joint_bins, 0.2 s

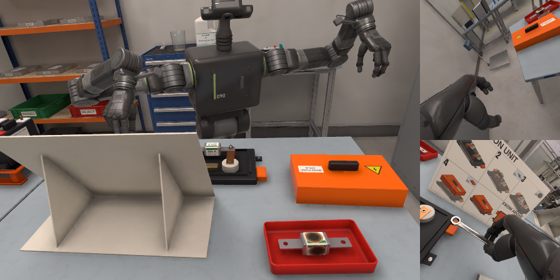R joints 126 97 -86 137 -104 98 -118, 349 -408 120, -1 1 -100, 88 -47 -1, 9, tips 14 36 124, 23 59 125, 6 59 125, -10 43 56, -22 42 50. L joints 128 100 -74 121 95 -96 22, 334 441 193, 0 0 -100, -100 0 0, 58, tips 15 -10 124, 24 -83 125, 7 -83 125, -10 -41 66, -21 -39 59. Torso joints 181. Base. Camera 1111 -361 467, -86 22 -46, 29 96 -8

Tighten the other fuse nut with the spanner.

121 88 126 136 128 150 193 0 128 128 128 128 128 128 128 128 128 128 128 128 128 128 128 130 128 125 128 127 128 128 156 128 128 128 128 128 128 128 128 128 128 128 128 128 128 128 129 128 128 128
